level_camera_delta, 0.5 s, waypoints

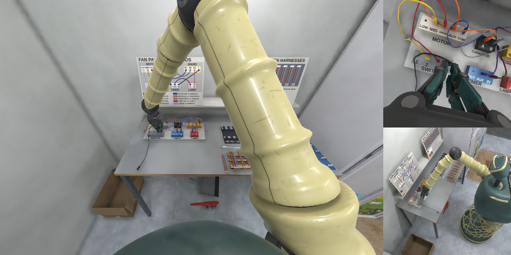R -209 547 642, 0 94 33, 100 0 -1, 8. Base. Head -18 40. Camera 638, 0 64 77, 100 0 0

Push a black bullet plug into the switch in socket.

R500530500500500500492 B500500500
